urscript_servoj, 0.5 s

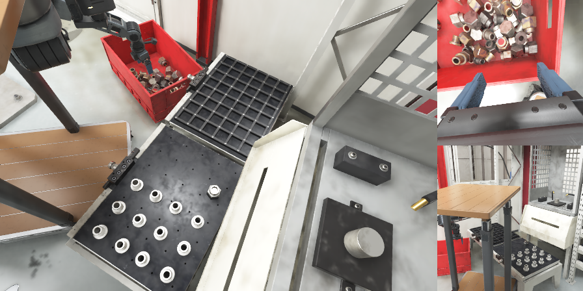R joints -110 78 123 95 110 53 -24, 517 464 372, 10 5 -99, 49 -87 0, 94. Torso joints 13. Camera 600 -592 1342, 20 45 -87, 97 -21 11
servoj([-1.9257, 1.3586, 2.1421, 1.6543, 1.9235, 0.9315, -0.4195])
rq_move(0)
set_torso([0.013])

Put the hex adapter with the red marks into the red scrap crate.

halt
